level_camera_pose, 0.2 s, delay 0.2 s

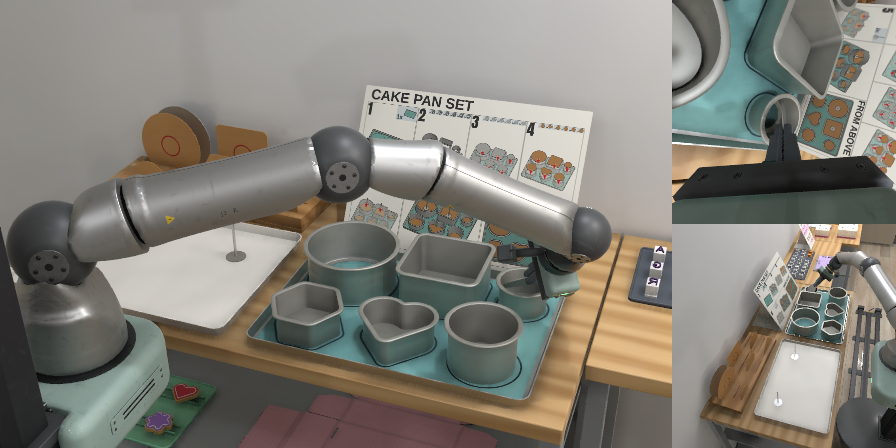R 291 816 1259, -14 73 67, -15 -69 71, 1. Base. Camera 1736, -2 49 87, 100 3 0
R573704565486573567485431571001 B500500500

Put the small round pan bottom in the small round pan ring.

R573708565486573567485431571000
